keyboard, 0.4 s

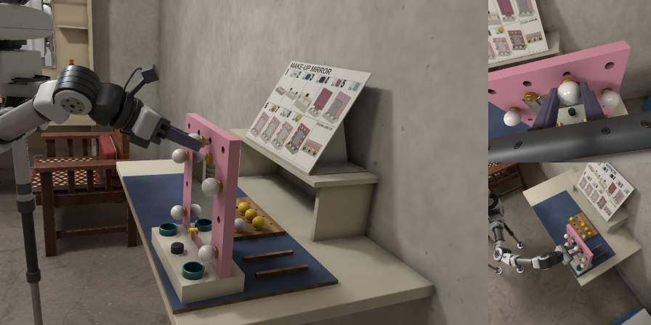R -88 197 778, 82 43 38, 42 0 -91, 32. Base. Camera 501, 2 28 96, 100 -7 0

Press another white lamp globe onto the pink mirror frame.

> d12 r1 w6 x8
